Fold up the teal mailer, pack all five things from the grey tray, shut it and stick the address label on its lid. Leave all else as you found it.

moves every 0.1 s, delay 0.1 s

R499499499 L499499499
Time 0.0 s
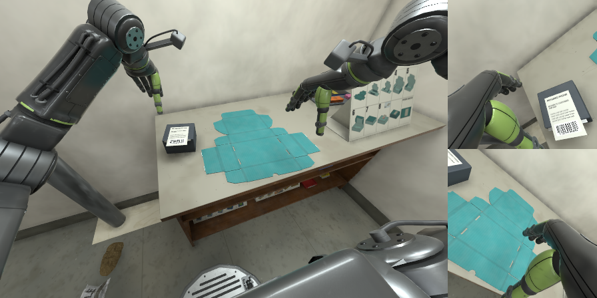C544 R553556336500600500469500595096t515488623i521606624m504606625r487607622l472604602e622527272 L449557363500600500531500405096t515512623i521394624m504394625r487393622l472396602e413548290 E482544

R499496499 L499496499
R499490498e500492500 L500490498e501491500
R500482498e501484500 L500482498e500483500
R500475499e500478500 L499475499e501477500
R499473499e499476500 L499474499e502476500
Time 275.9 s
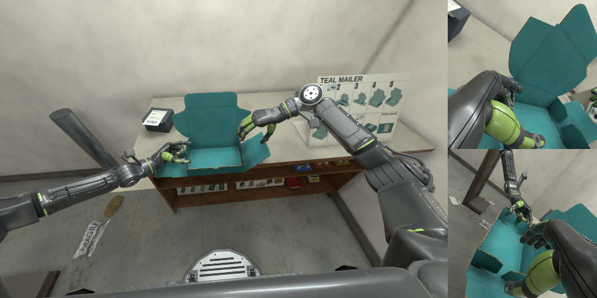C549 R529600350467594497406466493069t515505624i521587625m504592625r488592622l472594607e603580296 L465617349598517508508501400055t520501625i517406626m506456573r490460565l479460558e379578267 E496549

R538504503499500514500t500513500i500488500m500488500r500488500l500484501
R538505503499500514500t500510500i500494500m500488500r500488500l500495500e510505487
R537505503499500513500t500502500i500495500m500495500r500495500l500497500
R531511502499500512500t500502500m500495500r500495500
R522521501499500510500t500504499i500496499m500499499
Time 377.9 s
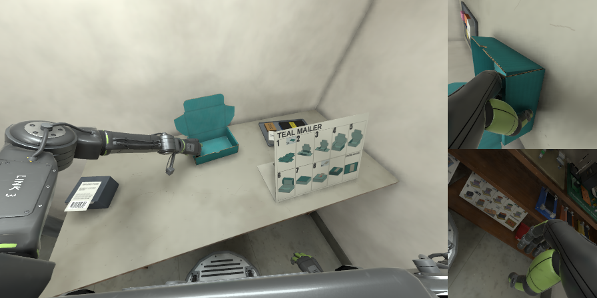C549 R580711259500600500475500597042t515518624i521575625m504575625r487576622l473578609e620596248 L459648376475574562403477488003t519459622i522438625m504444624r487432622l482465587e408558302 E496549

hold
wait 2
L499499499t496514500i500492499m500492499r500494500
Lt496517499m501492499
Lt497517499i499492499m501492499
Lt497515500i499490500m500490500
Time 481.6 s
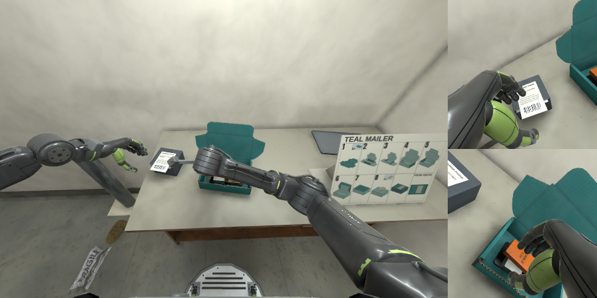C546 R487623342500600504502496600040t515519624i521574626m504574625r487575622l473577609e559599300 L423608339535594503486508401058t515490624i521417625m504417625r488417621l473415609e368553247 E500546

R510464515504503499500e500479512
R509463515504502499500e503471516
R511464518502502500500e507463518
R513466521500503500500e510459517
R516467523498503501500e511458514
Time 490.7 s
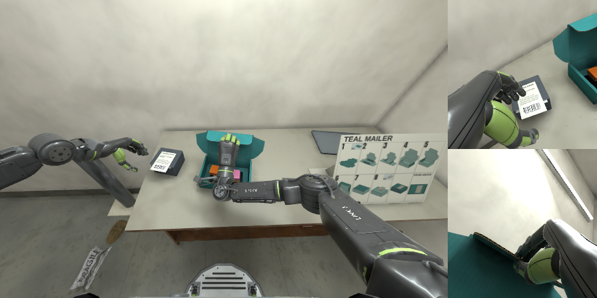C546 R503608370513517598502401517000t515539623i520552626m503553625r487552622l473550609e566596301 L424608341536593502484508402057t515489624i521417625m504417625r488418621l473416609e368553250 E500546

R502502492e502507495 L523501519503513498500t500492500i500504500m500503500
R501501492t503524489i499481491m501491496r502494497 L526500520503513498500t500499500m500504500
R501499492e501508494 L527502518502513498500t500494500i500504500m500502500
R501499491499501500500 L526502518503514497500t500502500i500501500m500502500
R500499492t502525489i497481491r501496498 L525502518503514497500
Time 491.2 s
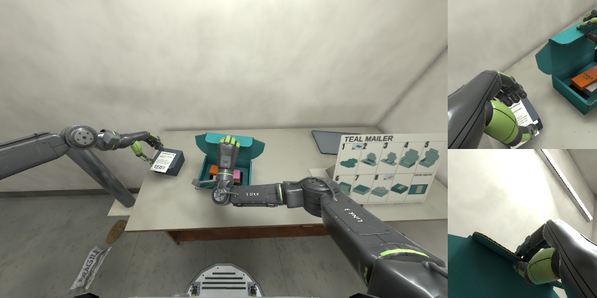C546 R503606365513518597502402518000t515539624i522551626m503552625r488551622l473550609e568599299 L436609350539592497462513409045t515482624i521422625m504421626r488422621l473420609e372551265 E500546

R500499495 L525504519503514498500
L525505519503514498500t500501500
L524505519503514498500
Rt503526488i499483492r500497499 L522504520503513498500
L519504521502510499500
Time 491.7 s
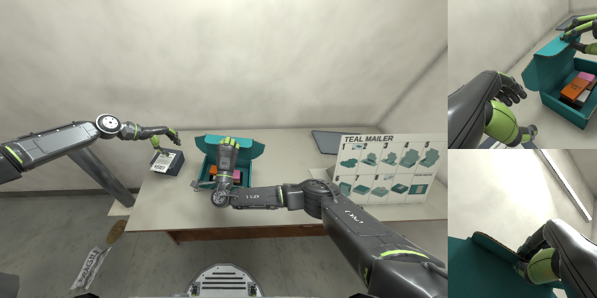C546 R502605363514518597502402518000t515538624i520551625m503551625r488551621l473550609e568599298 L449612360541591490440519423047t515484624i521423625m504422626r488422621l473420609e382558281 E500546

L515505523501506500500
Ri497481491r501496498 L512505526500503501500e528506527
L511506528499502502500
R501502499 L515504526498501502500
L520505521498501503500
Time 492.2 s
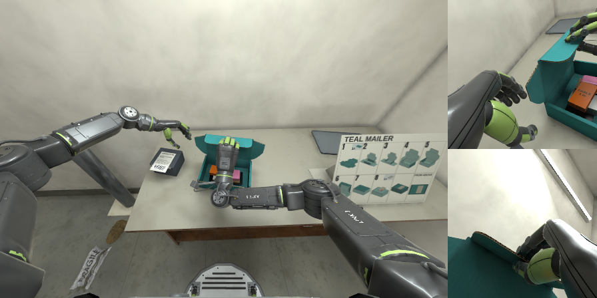C546 R502605363514518597502402518000t515538624i521551626m503551625r488551622l473550609e568599298 L456615374540591486431520431047t515484624i521423625m504422626r488422621l473420609e396563296 E500546

L523503519498501504500
Ri499482492r500497499 L525503519498501504500
L527503514497502503500
L528503507496502502500
Ri499481491r501496498 L523502503496501502500
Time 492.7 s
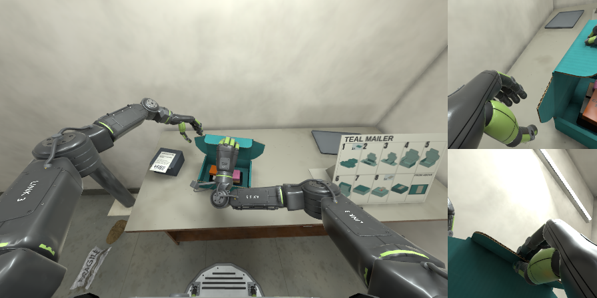C546 R502605362514518597502402518000t515538624i521551626m503551625r487551622l473550609e568599298 L468618385535592480428512432047t515484624i521423625m504422626r488422621l473420609e416565308 E500546

L517501501497501501500
L510500499
Ri500483492
hold
hold
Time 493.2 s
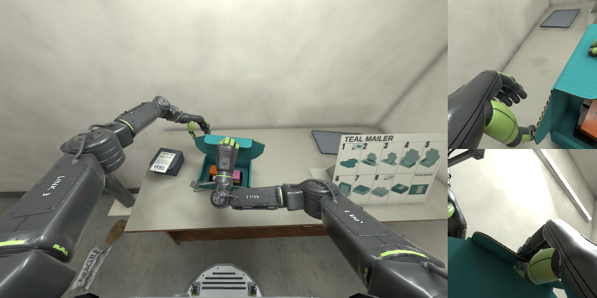C546 R502605362514518597502402518000t514538624i519551626m503551625r488551622l473550609e567599298 L476619386533591475426508433047t515484624i521423625m504422626r488422621l473420609e427565311 E500546

hold
hold
L501498497
hold
L501498497
hold
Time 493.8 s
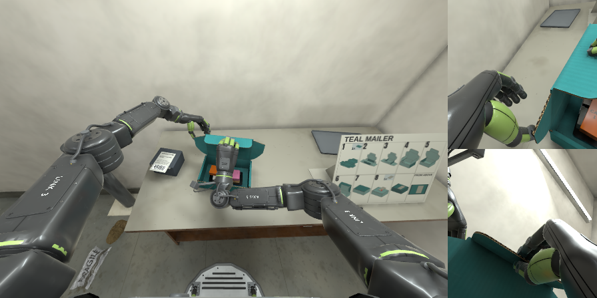C546 R502605362514518597502402518000t514538624i519551626m503551625r488551622l473550609e568599298 L475619385533591475427508433047t515484624i521423625m504422626r488422621l473420609e426565310 E500546

hold
L500498495
L500498491499500500500e491496498
Rr500497499 L499499489
L499500489499500499500
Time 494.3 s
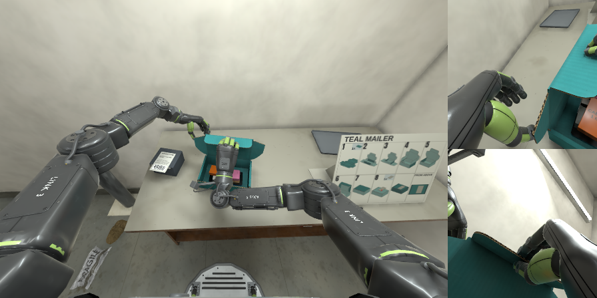C546 R502605362514518597502402518000t514538624i519551626m503551625r488551622l473550609e568599298 L475618384533591474426508433046t515483624i521423625m504422626r488422621l473420609e423564310 E500546

L500499489
L501498489498500499500t502503500
L501498490t502504501
L501499492499500499500t503504501
L502499495
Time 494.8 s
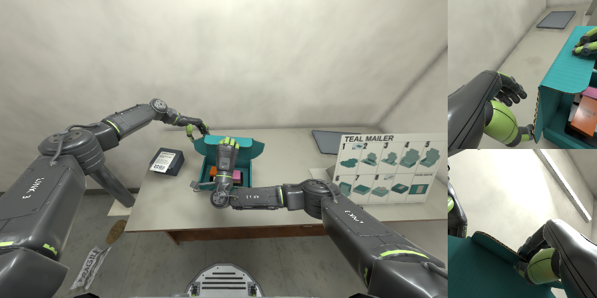C546 R502605362514518597502402518000t514539624i519551626m503552625r487552622l473550609e568599298 L475618379534590472427507433045t513483624i521423625m504422626r488422621l473420609e416563308 E500546

hold
Lt504504500
hold
L501499498
R502505501 L498499496501497501500t504503500
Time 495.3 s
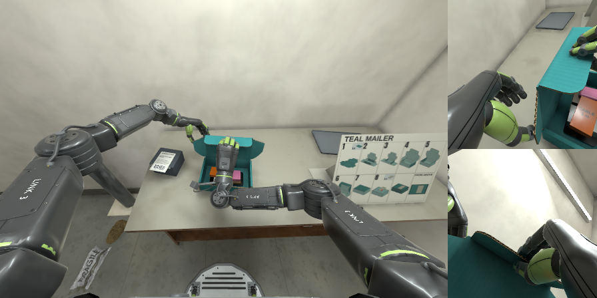C546 R502605362513518597502402518000t514539624i519551626m503552625r487552622l473550609e568599298 L475618378535589472426508433046t514484624i521423625m504422626r488422621l473420609e415563307 E500546

R502508500 L496499494501494501500t505503500
R502510500 L496499494
R502511500 L499499496500498500500
R502510501 L502499496t503505501
Rt504526488i500481491r501495498 L505500494499500499500
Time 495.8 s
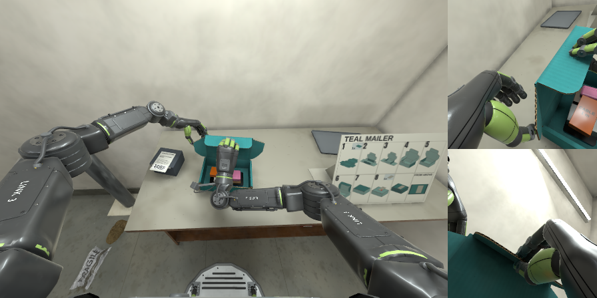C546 R502607362513517598502401517000t514539623i519552626m503553625r487552622l473550609e567600297 L474618377536590475430508429045t516483624i521423625m504422626r488422621l473420609e410562306 E500546

L505500493
L505500492500500499500t503504500
Rt504525488i498479490m502490495 L506500492
L506500492500499498500
L507499493501500498500
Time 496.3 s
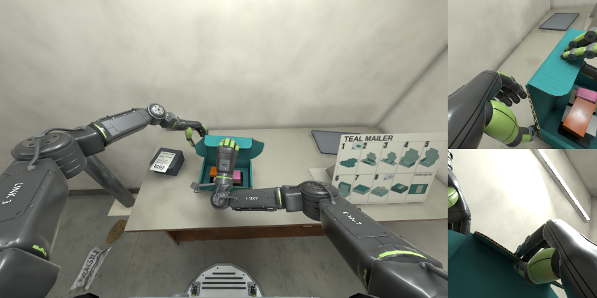C546 R502607363514516598503401516000t515539623i521552626m504553626r487552622l473550609e567601297 L476618374537589475430509429048t515486624i521423625m504422626r488422621l473420609e408562304 E500546

Rm500492496 L508499493501500499500t503502500
L509499493501500499500t503501500e498496499
L509498493502500500500t503500500
L508498495502500500500t502499500
L508498495502500500500
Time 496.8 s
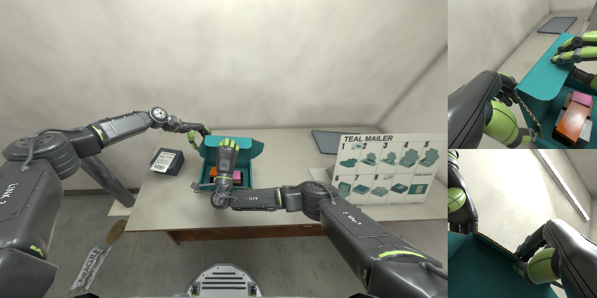C546 R502607363514516598503401516000t515539623i521552626m505553625r487552622l473550609e567601297 L479618371539589477431512429049t515487624i521422625m504422626r488422621l473420609e406561303 E500546

L509498496502500499500t501496500i500502500m500501500r500506500l500506500
L508498497t501492499i500505499m500503499
L507498497501500500500t501487499i500507499m500504499
L506499497
Lt501494500i501505500m500501500
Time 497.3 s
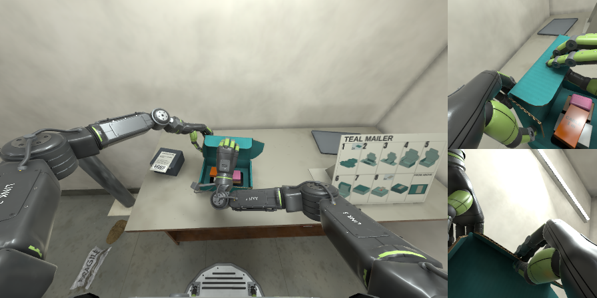C546 R502607363514516598503401516000t515539623i521553626m505553625r487552622l473550609e567601297 L482618370539590480431514429044t514483624i520423625m504425625r488427621l473425609e405561303 E500546

Lt501500500i502503500m500499500
Lt501502500i502502500m500498500
Lt501502500i502501500
Lt501502500
R501507501 Lt501502500i501501500m500499500
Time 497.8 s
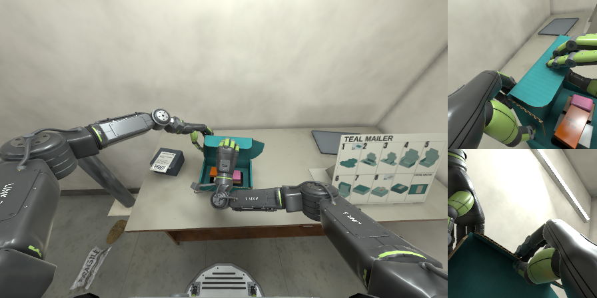C546 R502607363514516598503401516000t515539623i521553626m505553625r487552622l473550609e567601297 L482618370539590481431514429044t514482624i520423625m504424625r488427621l473425609e405561303 E500546

L504499497
Li501501500e501510499
Rm500492497r501494497 Lt502501500e501518498
Le501522497
Le502523497
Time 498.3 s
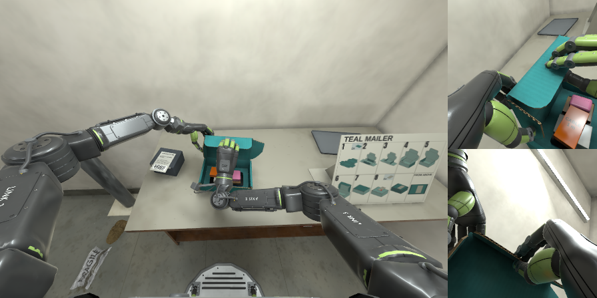C546 R502607363514516598503401516000t515539623i521553626m505553625r487552622l473550609e567601297 L482618370539590480431515429047t513485624i520421625m504424625r488427621l473425609e405564302 E500546

Lt504498500i501503500e504523497
Lt504496500i500504500m500501500e505523497
Lt504495500i500505500e507523497
Le508524497
Lt503497500i501503500e510523497
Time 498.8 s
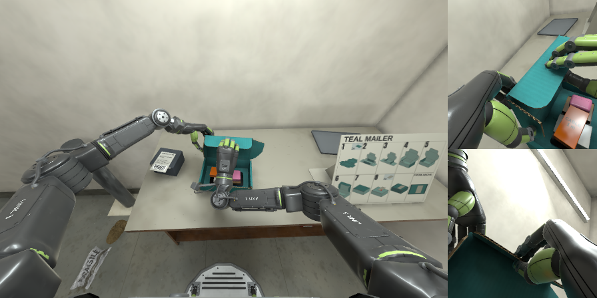C546 R502607363514516598503401516000t515539623i521553626m505553626r487552622l473550609e567601297 L482618370539590480431515429046t514484624i520422625m504424625r488427621l473425609e406576300 E500546

Lt502499500m500499500e512523497
Li501502500e514523497
Lt502500501e515523497
Le517522497
Lt502501500i501502500e515516498
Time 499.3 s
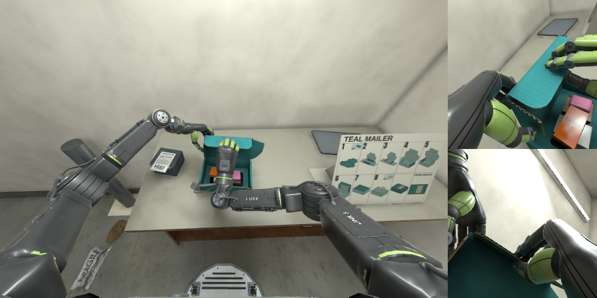C546 R502607363514516598503401516000t515539623i521553626m505553626r487552622l473550609e567601297 L482617370539590481431515429047t514484624i520421625m504424625r488427621l473425609e411588298 E500546

hold
hold
Lt502499500
Lt502496500i501503500
Lt502495500i501504500m500501500
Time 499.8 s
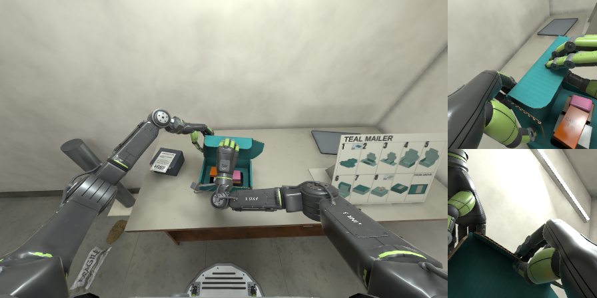C546 R502607363514516598503401516000t515539623i521553626m505553626r487552622l473550609e567601297 L482618370539590480431515429048t514485624i520421625m504423625r488427621l473425609e414592297 E500546

Re500509493
Re501520484 Lt502498500i501503500
Re501526477 Lt502499500m500499501
Re499527474 Lt502500500i501502500
Re496526473
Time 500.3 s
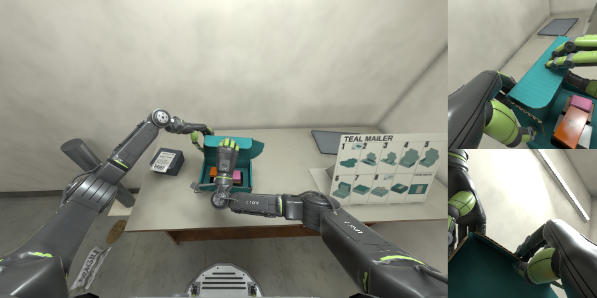C546 R502607363514517598503401516000t515539623i521552626m504553626r487552622l473550609e567607292 L482617370539590481431515429047t514484624i520421626m504424625r488427621l473425609e414592297 E500546

Re493525472
Re491524472
Re489522471 Lt501500500
Re486520471
Re484518471
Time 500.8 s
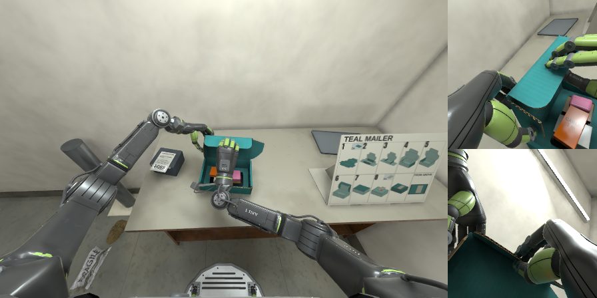C546 R502607363514517598502401517000t515539623i521552626m504553626r487552622l473550609e564620278 L482617370539590481431515429048t514485624i520421626m504423626r488427621l473425609e414592297 E500546

Re483515473
Rt503524489m500491496
hold
hold
R500500502t501515494i498487494m501494497r501497499 L499500501i500501500
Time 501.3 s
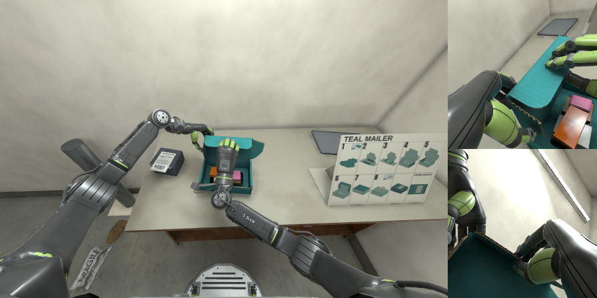C546 R502607363514517598502401516000t515539623i521552626m504553626r487552622l473550609e559625268 L482618370539590481431515429048t514485624i520421626m504423626r488427621l473425609e414592297 E500546

R500492501496500500500t500503499i500498499m500499499r500499500 L496500503t501500500i500501500
R504489493494499501500t500498500i501502500m500502500r500502500l500502500 L491498504t500502500i500498500m500498500r500498500l500498500
R510489483491497501500t501497500i501505500m500505500r500504500l500503500 L488496503t500504500i500495500m500496500r500496500l500496500
R517487474487496502500t500493500i500511500m500510500r500514501l499509500 L485493500502496499500t500505500i500494500m500492500r500490500l500490500
R521486470485495502500t500480500i500523500m500515500r500522500l500526500 L483491497503492497500m500494500r500490500l500492500
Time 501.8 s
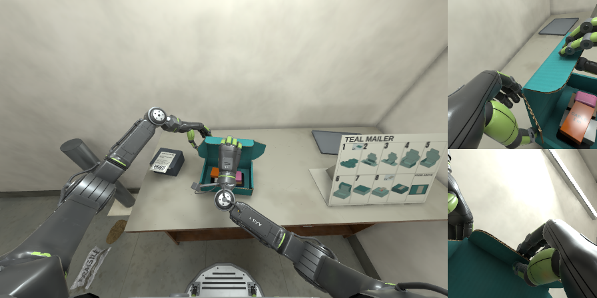C546 R505603358511527596502404527005t515536624i521555626m504556625r487555622l473553609e562627264 L478617371540590480431515429054t514488624i520418626m504420626r488424621l473422609e414591296 E500546

R526489476485493503500t500480501i500518500m500518500r500517499l500527500 L482489495504490496500t501502500
R530493485486492503500i500516499m500516500l500516500 L483489496504490497500l500497500
R534497491486492504500i500506499r500507499l500507500 L490491495506491498500i501500500
R536499493486491504500i500503500 L498491494507492499500r500499500
R536501493485491504500 L502491492508493500500
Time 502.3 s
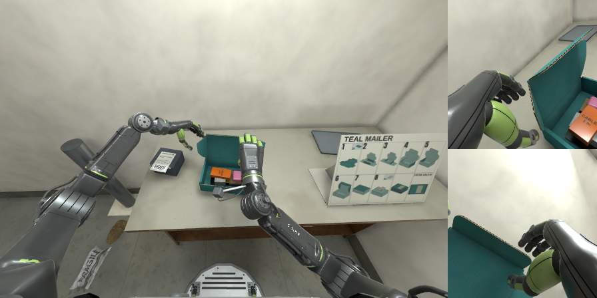C546 R519600348496553585502415553049t515515625i521579625m504578625r487577621l472580610e577627255 L470612370546589496446525420061t515491624i521415626m504415626r488416621l473413610e404594289 E500546

R536501493485491504500e553474501 L502490491509493500500
R535501494486491504500 L502491491509493500500
R533502495486491504500 L501490492509493500500
R525504501486490503500 L501490493509493500500
R518506507487488501500 L502491493508493500500
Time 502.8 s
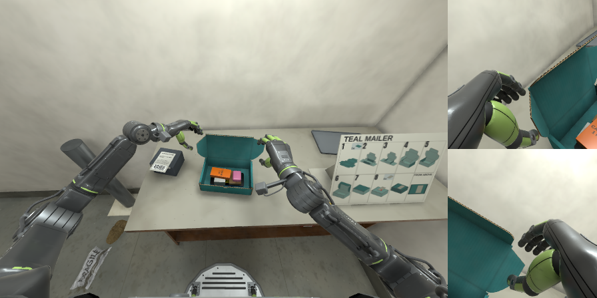C546 R536602345478572565496432573049t515515625i521579625m504579625r487579621l472581610e605612253 L470607367545588517457538419061t515491624i521415626m504415626r488415621l473413610e397597281 E500546

R516506510488487500500 L502493492508493500500
R515506510488487500500 L503492491509493500500
R514505509487488500500 L505493492508493500500
R514506508487488500500 L508493494508493501500
R515506509488487500500 L511495495507492502500
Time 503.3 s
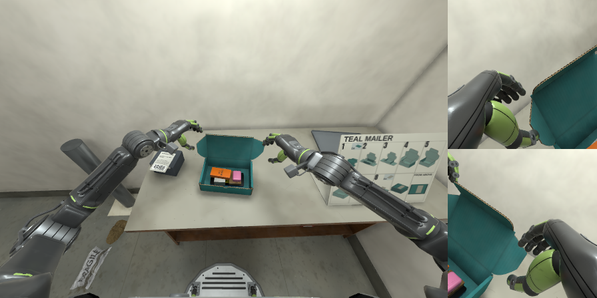C546 R544607350466585540477451584049t515515625i521579625m504579625r487579621l472581610e621590258 L472603365541583536467551420061t515491624i521415626m504415626r488415621l473413610e397602275 E500546

R515507510488487501500 L514497496507491503500
R515507511488488501500 L515498497506491503500
R515506510488488500500 L515497497506491503500
R512506511488488500500 L515497497507491504500
R509506514488489500500 L515498497507492504500
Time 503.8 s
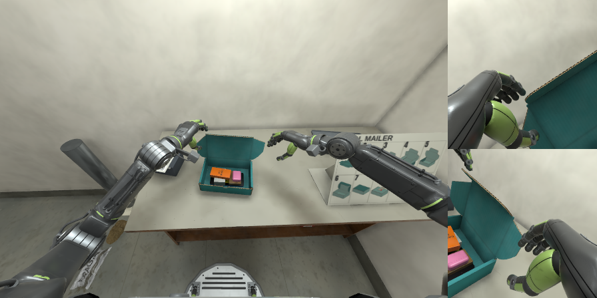C546 R552611355460591512458470586049t515515625i521579625m504579625r487579621l472581610e624577264 L479601364530580552478559423061t515491624i521415626m504415626r488415621l473413610e408612273 E500546

R502507523489491499500 L517499498505492503500
R495508532490494498500e471505542 L519498500504492503500
R485508535491496497500 L522499501502493503500
R477508532493497496500 L524499501501495502500
R471509527494498496500 L526498500501495502500e526499512
